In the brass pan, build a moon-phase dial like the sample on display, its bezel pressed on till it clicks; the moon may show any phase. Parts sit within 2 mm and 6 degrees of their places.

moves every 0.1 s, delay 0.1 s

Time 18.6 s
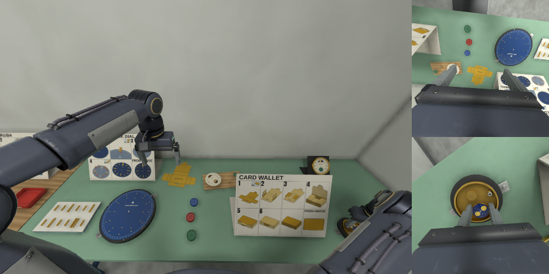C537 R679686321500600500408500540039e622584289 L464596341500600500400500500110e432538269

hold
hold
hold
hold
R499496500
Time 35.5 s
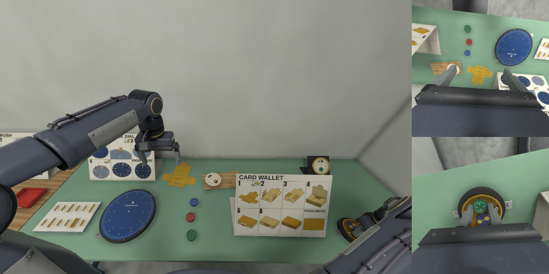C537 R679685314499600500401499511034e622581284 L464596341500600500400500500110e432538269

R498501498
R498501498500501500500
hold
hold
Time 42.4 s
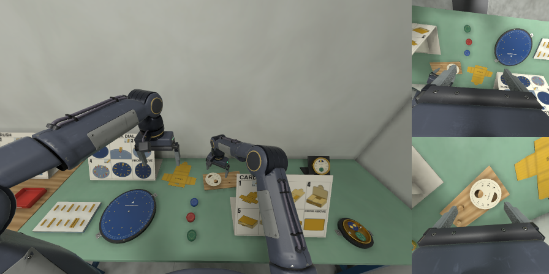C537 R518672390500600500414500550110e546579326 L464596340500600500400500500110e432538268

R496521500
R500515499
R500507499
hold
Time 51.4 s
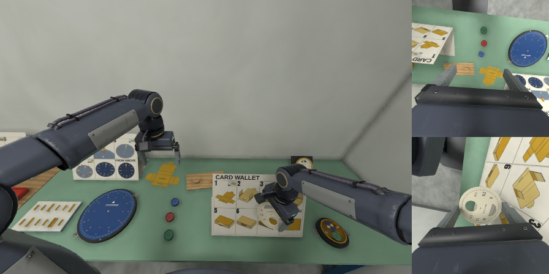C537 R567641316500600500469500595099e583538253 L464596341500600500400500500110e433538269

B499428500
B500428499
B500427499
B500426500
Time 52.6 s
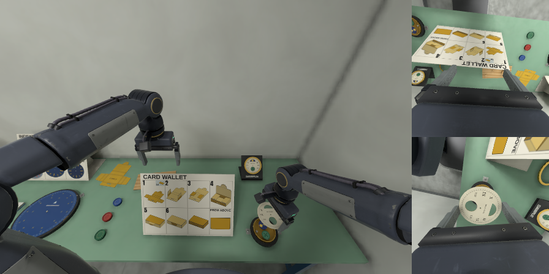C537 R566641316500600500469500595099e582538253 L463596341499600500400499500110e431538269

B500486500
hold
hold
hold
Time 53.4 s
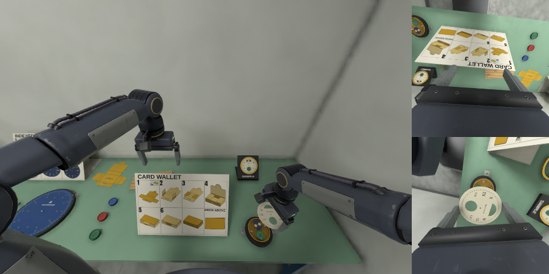C537 R567642316500600501469500595099e582538254 L464596341500600500400500500110e432538269

R499537502
R499548503
R499554504
R499553504
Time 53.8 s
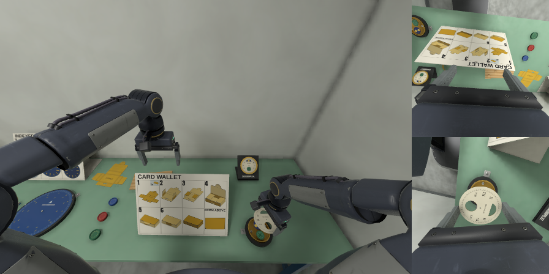C537 R567661318500600500469500595099e575539273 L464596341500600500400500500110e432538269

R499548502
R499541501
R499530500
R499519500
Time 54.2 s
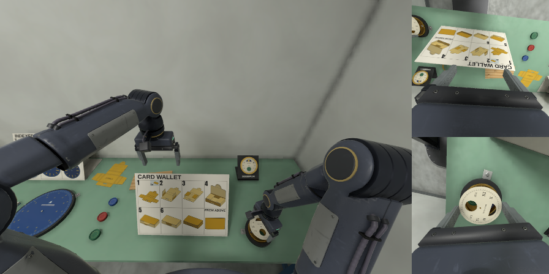C537 R566679319500600500469500595099e570546293 L464596341500600500400500500110e432538269

R500508500
hold
hold
hold
hold
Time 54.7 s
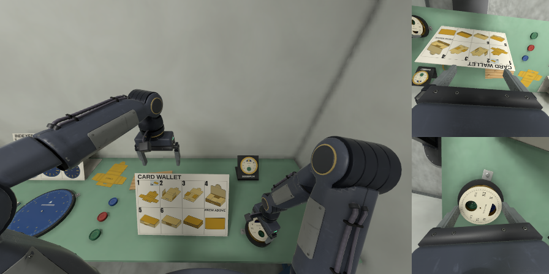C537 R566681319500600500469500595099e570548296 L464596341500600500400500500110e432538269

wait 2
R500502499
R500505500
R500506500
R501504499
hold
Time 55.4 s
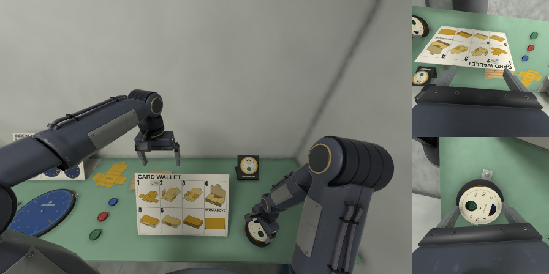C537 R566683319500600500469500595099e570549298 L464596341500600500400500500110e432538269

R501500499
hold
R500500500
R499500499
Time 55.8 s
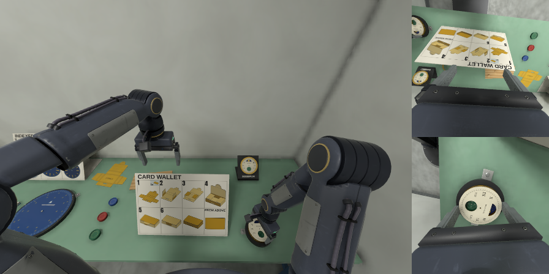C537 R567684319500600500469500595099e570549299 L464596341500600500400500500110e432538269

R498500499
R499500498
R499499497
R500499497
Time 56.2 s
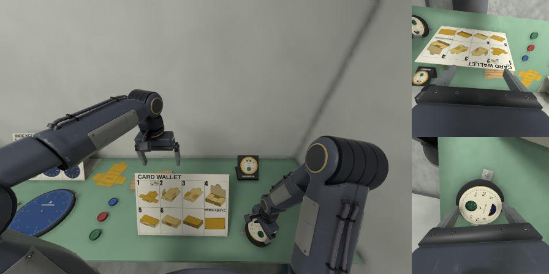C537 R566684319500600501469499595099e569549298 L464596341500600500400500500110e432538269

R501499497
R501500498
R501500500
R500501500
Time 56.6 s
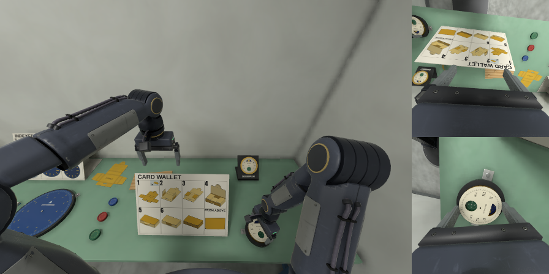C537 R567684319500600501469500595099e570549299 L464596341500600500400500500110e432538269

hold
R500501499
hold
hold
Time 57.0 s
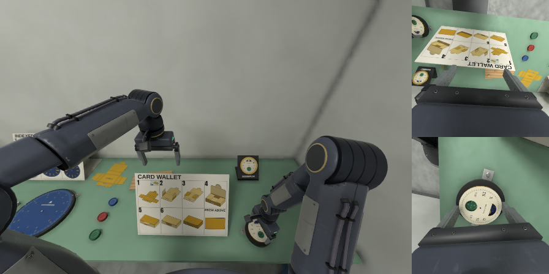C537 R566684319500600500469500595099e570550299 L464596341500600500400500500110e432538269

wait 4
R500501499
R500502499500500500514
hold
hold
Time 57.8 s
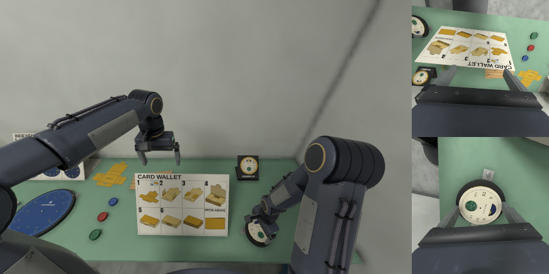C537 R567685319500600500469500595100e570550300 L464596341500600500400500500110e432538269

hold
R500499499
R500495499
R500490499
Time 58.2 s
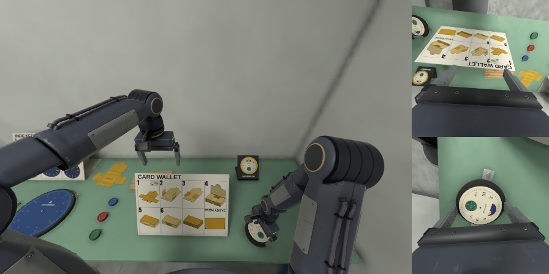C537 R567684319500600500469500595110e570550299 L464596341500600500400500500110e432538269

R500483499
R500480499
R500482499
R500487499
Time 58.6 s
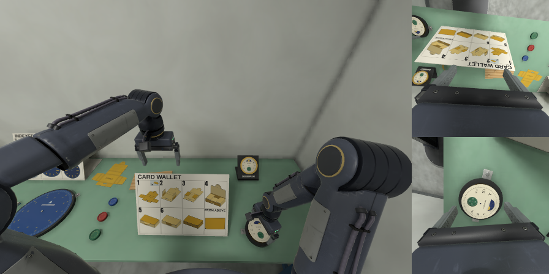C537 R567677319500600501469499595110e571545292 L464596341500600500400500500110e432538269

hold
hold
hold
R499499499
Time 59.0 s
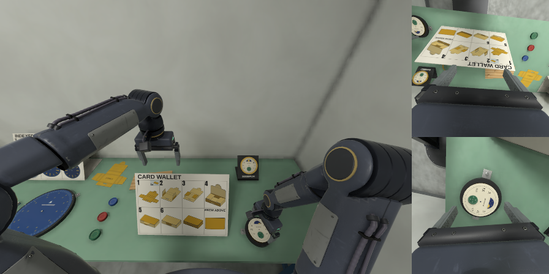C537 R567676319500600500469500595110e571545290 L464596341500600500400500500110e432538269

hold
hold
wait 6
R500495508500499500500
R499490518500498500500
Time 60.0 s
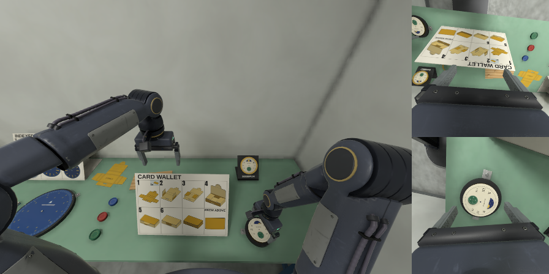C537 R566676319500600500469500595110e571544290 L464596341500600500400500500110e432538269

R499489533500497500500
R500491545500496500500
R500492554500495500500
R500492554500495500500
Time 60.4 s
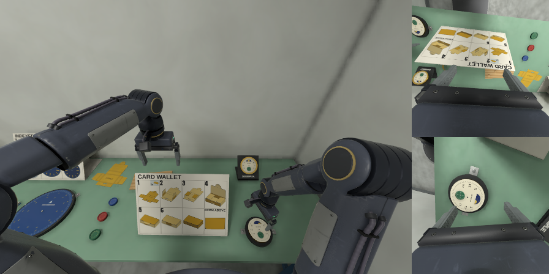C537 R566672334500600500464500593110e571547295 L464596341500600500400500500110e432538269

R500491555501495500500
R499490554501495500500
R496489554501495500500
R491489554500495500500
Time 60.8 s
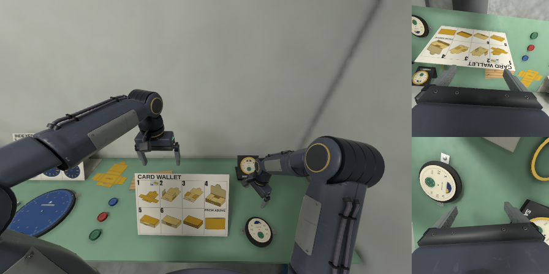C537 R566668357500600500458500591110e570554304 L464596341500600500400500500110e432538269

R484492551500495500500e492523527
R475495548501495500500
R466501542501495500500
R459507535501495500500
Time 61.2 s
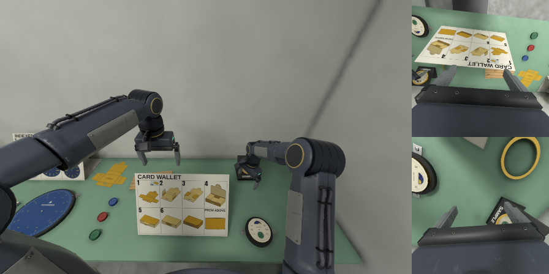C537 R558666378500600500451500587110e564563315 L464596341500600500400500500110e432538268

R454514528501495500500
R454518523501496500500
R455523517501496500500
R461526513501496500500
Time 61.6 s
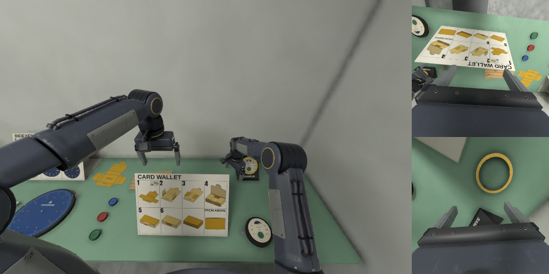C537 R540672390500600500446500584110e553575324 L464596340500600500400500500110e432538268

R474527507501496500500
R486526503
R496520500
R499514499
